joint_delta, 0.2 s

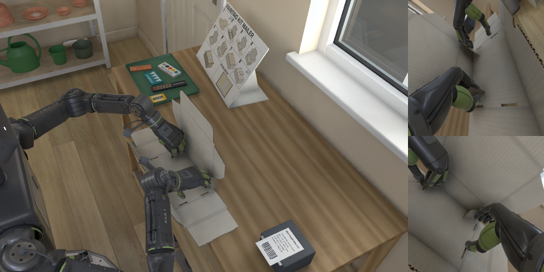R joints 76 38 -69 111 43 -78 56, 541 -93 843, 20 5 -98, 95 22 21, 62, tips 15 8 125, 21 84 125, 4 86 125, -12 86 122, -28 88 109. L joints 73 38 -64 94 78 -62 -19, 560 90 821, 24 0 -97, -41 91 -10, 0, tips 15 -35 122, 21 -47 125, 3 -45 123, -11 -45 120, -23 -46 108. Torso joints 234. Base. Camera 215 -768 1843, 34 62 -71, 89 -46 2

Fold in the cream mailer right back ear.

R508457495443495509485501t500499500i501501500m500500500r500500500l500501499 L491495494483508499490500t504470486i498520490m503508495r500502499l496498501 B500500500
